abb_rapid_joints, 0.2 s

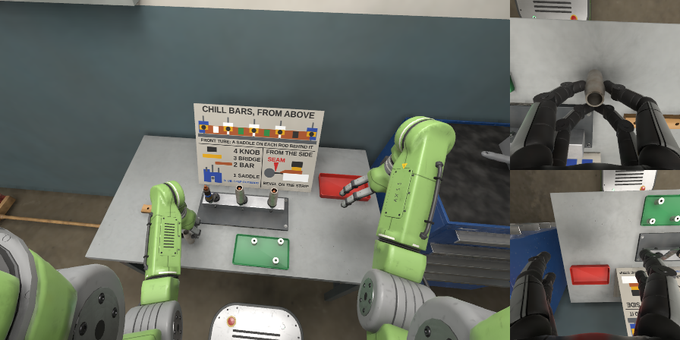R joints 15 -30 93 54 111 158 7, 439 -291 1042, 0 0 -100, 0 100 0, 126, tips 18 -74 147, 18 74 147, -18 74 147, -18 -74 147. L joints 13 -29 49 73 143 113 39, 386 271 814, -1 0 -100, 0 100 0, 21, tips 19 18 145, 18 -19 146, -18 -5 146, -18 4 147. Torso joints 796. Base. Head 5 55. Camera 104 6 1632, 57 5 -82, 9 -100 0
T_ROB_R: MoveAbsJ [14.7,-30.4,92.7,54.2,111.1,158.0,6.5], vmax, fine, tool0;
T_ROB_R: g_MoveTo 126.1;
T_ROB_R: Set_thumb [18.4,-73.8,146.7];
T_ROB_R: Set_index [18.4,73.7,146.7];
T_ROB_R: Set_middle [-18.4,73.7,146.7];
T_ROB_R: Set_ring [-18.4,-73.7,146.7];
T_ROB_L: MoveAbsJ [13.5,-29.1,48.5,73.1,142.7,113.4,39.4], vmax, fine, tool0;
T_ROB_L: g_MoveTo 21.1;
T_ROB_L: Set_thumb [19.4,17.7,145.3];
T_ROB_L: Set_index [18.4,-19.4,145.5];
T_ROB_L: Set_middle [-18.4,-5.4,145.9];
T_ROB_L: Set_ring [-18.4,3.7,146.5];
Set_torso [795.8];
Set_base [0.0,0.0,0.0];
Set_head [5.0,55.0];

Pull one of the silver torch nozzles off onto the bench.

T_ROB_R: MoveAbsJ [14.7,-30.5,92.7,54.2,111.1,158.0,6.5], vmax, fine, tool0;
T_ROB_L: MoveAbsJ [13.5,-29.1,48.5,73.2,142.7,113.4,39.4], vmax, fine, tool0;
T_ROB_L: g_MoveTo 6.6;
T_ROB_L: Set_thumb [19.0,-10.2,130.6];
T_ROB_L: Set_index [17.4,21.6,120.7];
T_ROB_L: Set_middle [-18.4,35.1,115.1];
T_ROB_L: Set_ring [-18.4,-37.4,113.6];
Set_base [0.1,0.1,0.0];
Set_head [5.1,55.0];
